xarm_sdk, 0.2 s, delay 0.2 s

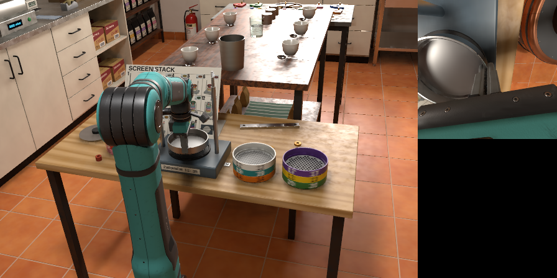R 454 290 101, 0 0 -100, -81 -58 0, 3. Base. Camera -422 -680 876, 62 61 -49, 67 -74 -6
arm.set_servo_cartesian([454.0, 290.1, 100.6, 179.9, -0.3, -54.5])
arm.set_gripper_position(20)
base.move(0.0, 0.0, 0.0)

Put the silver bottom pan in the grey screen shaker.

arm.set_servo_cartesian([458.5, 293.9, 99.1, 180.2, -0.2, -56.5])
arm.set_gripper_position(0)
